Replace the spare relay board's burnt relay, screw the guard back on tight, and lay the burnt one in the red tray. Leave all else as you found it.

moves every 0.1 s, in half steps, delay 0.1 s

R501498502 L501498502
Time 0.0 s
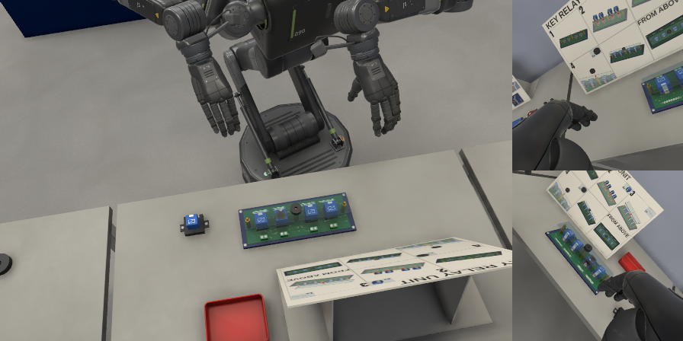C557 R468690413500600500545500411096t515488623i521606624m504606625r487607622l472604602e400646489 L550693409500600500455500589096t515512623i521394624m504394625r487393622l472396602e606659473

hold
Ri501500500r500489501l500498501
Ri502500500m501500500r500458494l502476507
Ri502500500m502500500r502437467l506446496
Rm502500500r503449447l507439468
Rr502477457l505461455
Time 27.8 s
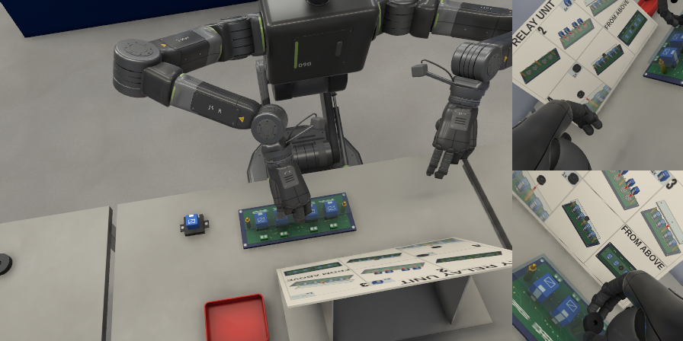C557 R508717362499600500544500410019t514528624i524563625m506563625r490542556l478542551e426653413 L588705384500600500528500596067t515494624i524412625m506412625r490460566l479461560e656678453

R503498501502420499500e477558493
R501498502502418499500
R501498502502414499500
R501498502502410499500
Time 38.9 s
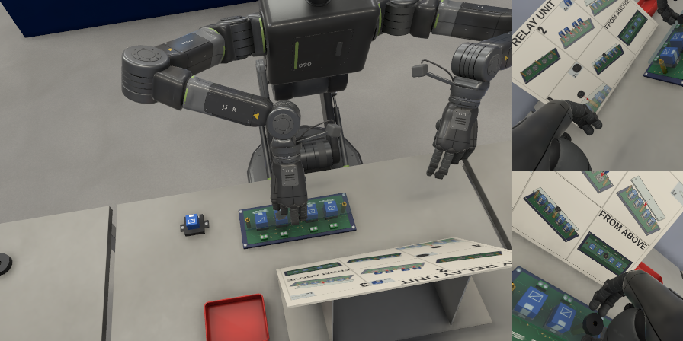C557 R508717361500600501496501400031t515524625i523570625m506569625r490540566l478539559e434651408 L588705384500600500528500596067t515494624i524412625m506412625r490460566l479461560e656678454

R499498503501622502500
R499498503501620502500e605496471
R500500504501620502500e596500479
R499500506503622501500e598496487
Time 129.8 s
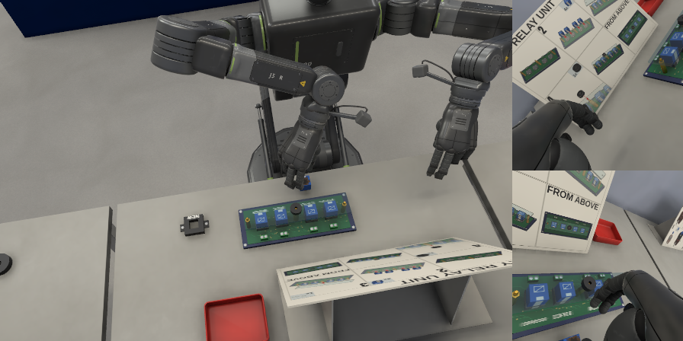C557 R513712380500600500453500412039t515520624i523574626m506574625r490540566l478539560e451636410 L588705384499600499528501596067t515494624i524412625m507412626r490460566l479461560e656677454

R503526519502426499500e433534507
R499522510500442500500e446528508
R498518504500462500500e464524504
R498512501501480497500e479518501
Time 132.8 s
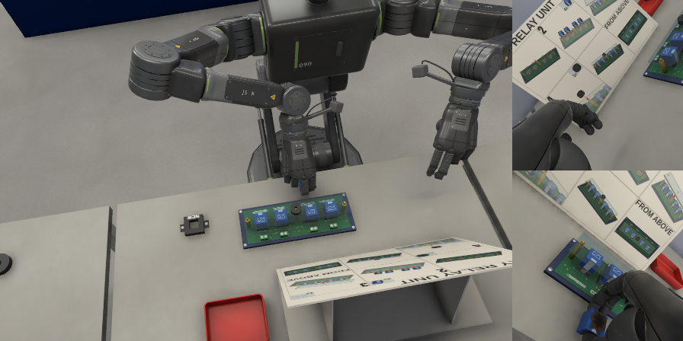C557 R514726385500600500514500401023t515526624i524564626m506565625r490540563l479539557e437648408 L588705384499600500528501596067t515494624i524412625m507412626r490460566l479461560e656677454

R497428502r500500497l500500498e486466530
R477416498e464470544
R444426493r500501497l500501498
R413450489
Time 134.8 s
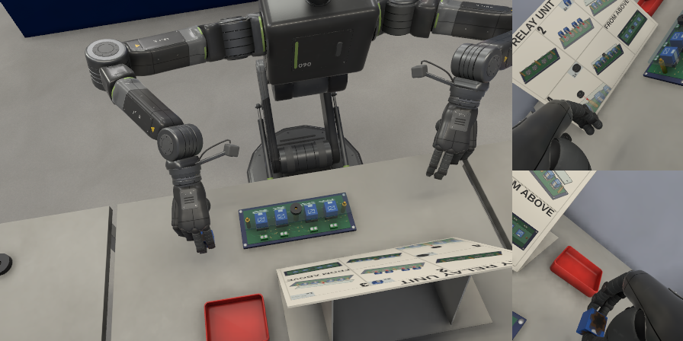C557 R460712336503598478514478403023t515526624i524564625m506565625r490542556l478542551e406666429 L588705384500600499528501596067t515494624i524412625m507412626r490460566l479461560e656677454

R545506395492500498500
R544504401
R542506406
R536502422
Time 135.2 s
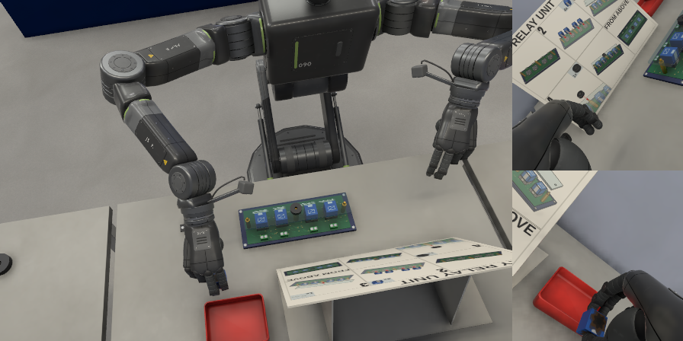C557 R468714315503597475514475404023t515526624i524564625m506565625r490542556l478542551e420664413 L588705384500600499528501596067t515494624i524412625m507412626r490460566l479461560e656677454

R526502448
R516498473
Re516496488
R504496500
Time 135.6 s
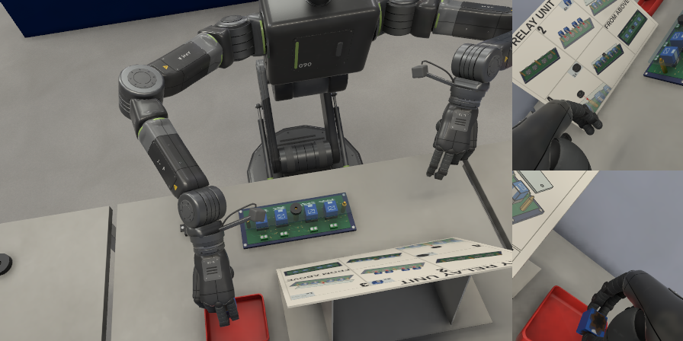C557 R472715305504597475514475404023t515526624i524564625m506565625r490542556l478542551e426665408 L588705384500600500528501596067t515494624i524412625m507412626r490460566l479461560e656677454

hold
hold
hold
hold
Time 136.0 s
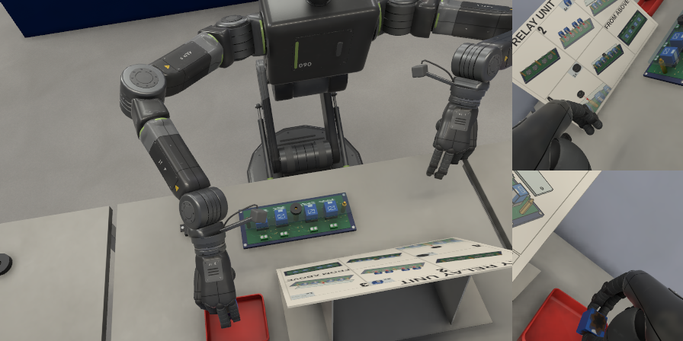C557 R473714304504597474514474404023t515526624i524564625m506565625r490542556l478542551e427664408 L588705384500600499528501596067t515494624i524412625m507412626r490460566l479461560e656677454

hold
R502496503
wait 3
R501504497
R502514492
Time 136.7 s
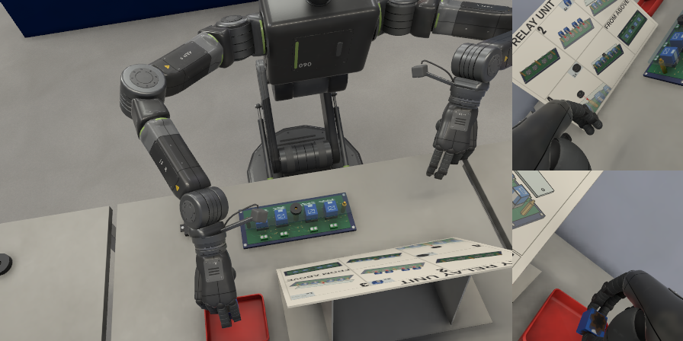C557 R473714304504597474514474404023t515526624i524564625m506565625r490542556l478542551e427664408 L588705384500600499528501596067t515494624i524412625m507412626r490460566l479461560e656677454

R504532491
R502542492500498500500
R500540496
R500530500
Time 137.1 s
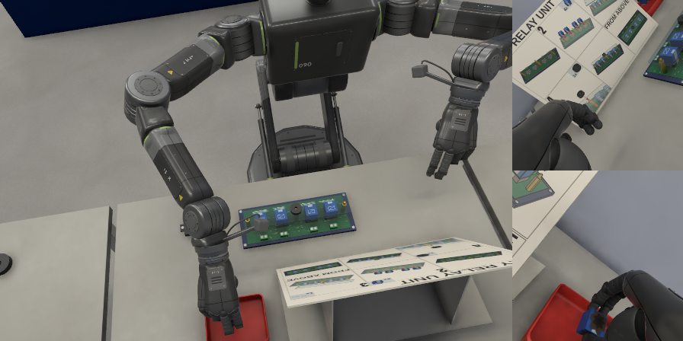C557 R473722302504597475515474404023t515526624i524564625m506565625r490542556l478542551e429667405 L588705384500600500528501596067t515494624i524412625m507412626r490460566l479461560e656677454

R499518503
R499512503
hold
hold
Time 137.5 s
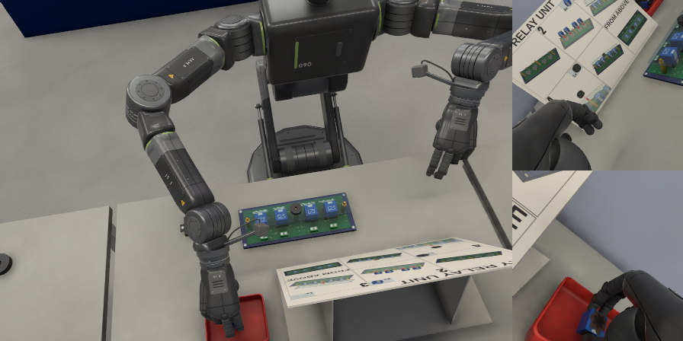C557 R473726302504597474515474405023t515526624i524564625m506565625r490542556l478542551e429670405 L588705384500600499528501596067t515494624i524412625m507412626r490460566l479461560e656677454

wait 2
Rt501512497i499494498m500496499r500501500
Rt500504499i500498499m500499499r500501500
Rt500499500i500501500m500501500r500499500
Rt500499500i500501500m500501500r500499500
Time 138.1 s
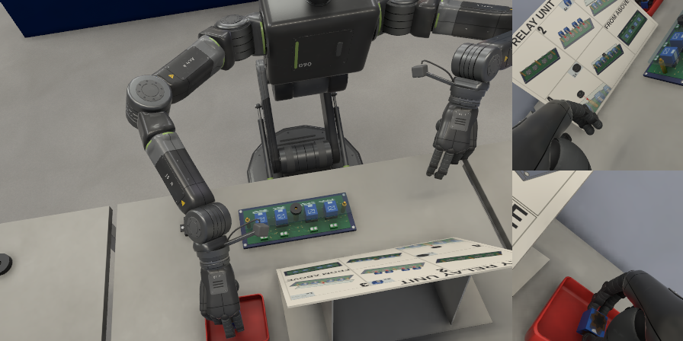C557 R473726302504597475515474405024t515526624i524565625m506566625r490543556l478542551e429670405 L588705384500600499528501596067t515494624i524412625m507412626r490460566l479461560e656677454

Rt500498500i500502500m500502500
Rt500498500i500502500m500502500
Rt500494500i500507500m500506500r500500501l500499501
Rt500496500r500498503l500500503
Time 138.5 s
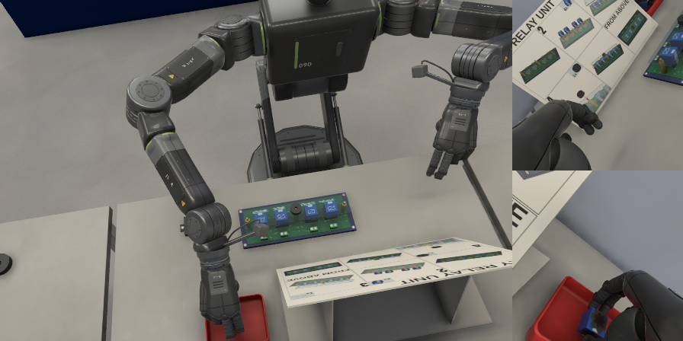C557 R473726302504597475515474405029t515523624i524567625m506568625r490542556l478542551e429670405 L588705384500600500528501596067t515494624i524412625m507412626r490460566l479461560e656677454

Rr500499506l501498505
Rr500499504l501499503
Rr500500503l501498504
R500488504r500500502e501492502
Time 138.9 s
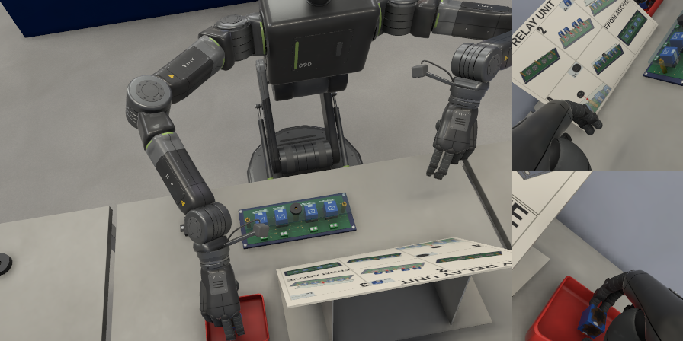C557 R473726302504597475515474405038t515520624i524573625m506573625r490540562l478540556e429670405 L588705384500600499528501596067t515494624i524412625m507412626r490460566l479461560e656677454

R500476507r500500502l501499503e499484506
R500456514i499500500r500500502l500500502e491478513
R497440521r500500502e486474516
R494422532r500500502e478468526
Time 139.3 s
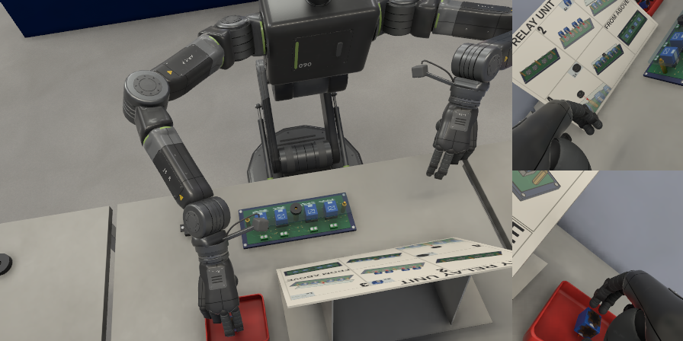C557 R473720304504597474515474405038t515520624i524573625m506573625r490540564l479539559e428667406 L588705384500600499528501596067t515494624i524412625m507412626r490460566l479461560e656677454

R492418543e473466532
R494424546r500500501
R495438544
R496456531
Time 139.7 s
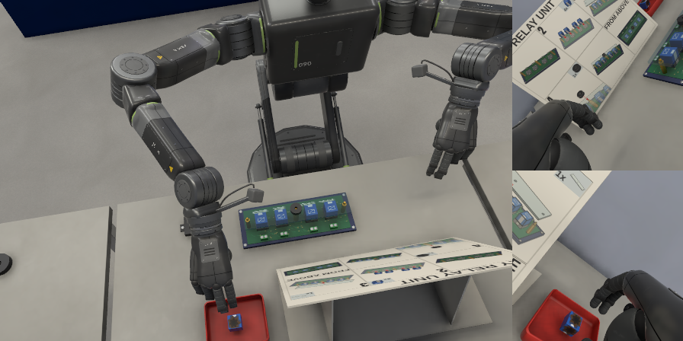C557 R472705312504596474515474405038t515520624i523573625m506573625r490540566l478539559e422660412 L588705384499600499528501596067t515494624i524412625m507412626r490460566l479461560e656677454

R497470518
hold
hold
hold
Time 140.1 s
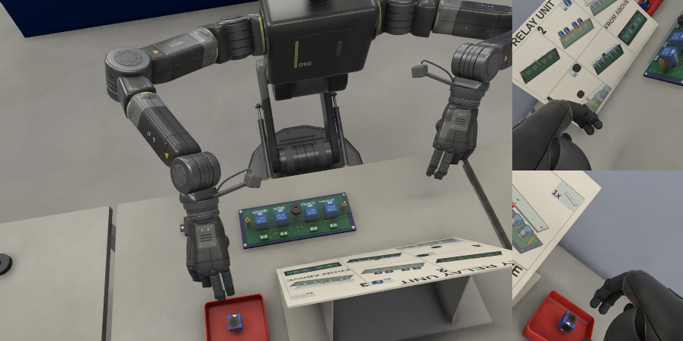C557 R471700315504597474515474405038t515520624i523573625m506573625r490540566l478539559e420659415 L588705384500600500528501596067t515494624i524412625m507412626r490460566l479461560e656677454

hold
hold
hold
hold
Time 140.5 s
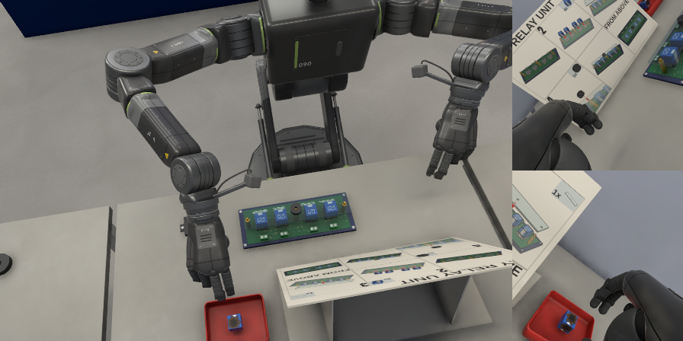C557 R471700315504597475515474405038t515520624i523573625m506573625r490540566l478539559e420659415 L588705384500600499528501596067t515494624i524412625m507412626r490460566l479461560e656677454

hold
R499496503
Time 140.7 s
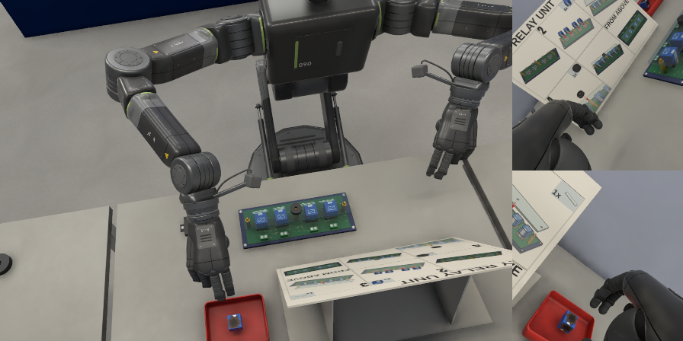C557 R471700315504597475515474405038t515520624i523573625m506573625r490540566l478539559e420659415 L588705384500600499528501596067t515494624i524412625m507412626r490460566l479461560e656677454

done
